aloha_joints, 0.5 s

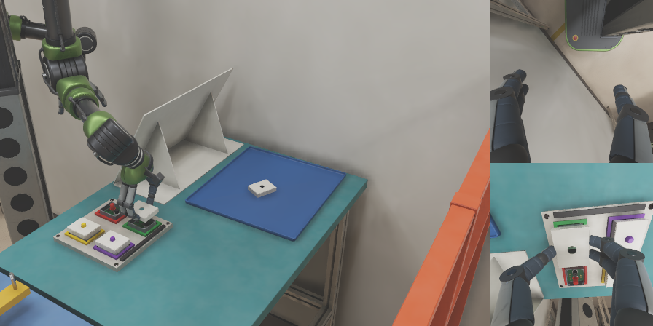R joints 78 -16 105 37 -106 68, 191 -442 933, 0 0 -100, -78 -63 0, 45, tips 0 -30 144, 12 32 147, -12 32 146. L joints -4 -49 124 0 -108 -1, 99 220 945, 12 -1 -99, -99 9 -12, 126, tips 0 75 145, 12 -74 147, -12 -74 147. Torso joints 832. Base. Camera 74 -1545 1695, 29 81 -50, 94 -33 1
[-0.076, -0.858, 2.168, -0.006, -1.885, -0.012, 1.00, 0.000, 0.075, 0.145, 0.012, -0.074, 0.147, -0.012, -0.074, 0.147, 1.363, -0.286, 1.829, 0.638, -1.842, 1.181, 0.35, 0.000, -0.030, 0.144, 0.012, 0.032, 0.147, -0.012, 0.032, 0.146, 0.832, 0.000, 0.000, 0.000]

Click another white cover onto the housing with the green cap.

[-0.075, -0.858, 2.168, -0.006, -1.885, -0.012, 1.00, 0.000, 0.075, 0.145, 0.012, -0.074, 0.147, -0.012, -0.074, 0.147, 1.370, -0.291, 1.816, 0.630, -1.834, 1.167, 0.23, 0.000, -0.004, 0.135, 0.012, 0.007, 0.140, -0.012, 0.007, 0.139, 0.832, 0.000, 0.000, 0.000]
